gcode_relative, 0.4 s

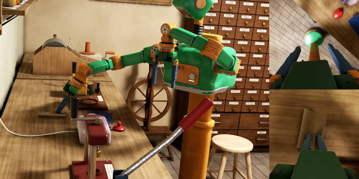R 412 -498 20, 36 -34 -87, -72 -70 -2, 18. L 278 -30 226, 0 0 -100, 0 -100 0, 80. Camera 1732 752 607, -82 -52 -25, -55 83 8

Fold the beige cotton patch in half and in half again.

T1 G91 G1 X1.7 Y-0.3 Z12.3
